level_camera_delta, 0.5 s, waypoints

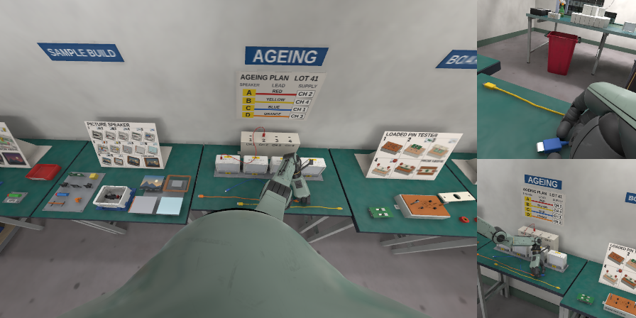R 400 896 367, 44 90 -2, 0 -2 -100, 13, tips 22 34 128, 23 79 130, 8 53 89, -13 48 79. Base. Camera 1676, 0 82 58, 100 0 0

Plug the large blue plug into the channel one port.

R502502499501462499501t500500500i500500500m500500500r501500501 B500500500
